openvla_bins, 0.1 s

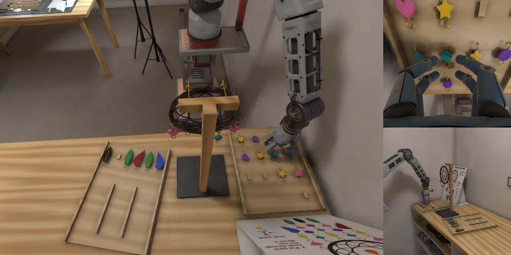R 347 86 779, 2 56 83, -100 6 -1, 33, tips 18 -24 146, 18 24 147, -18 24 147, -18 -24 147. Base. Camera 1551, -2 -56 -83

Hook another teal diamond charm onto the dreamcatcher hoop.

128 130 131 128 128 128 66 128 128 128 128 128 128 128 128 128 128 128 128 128 128 128
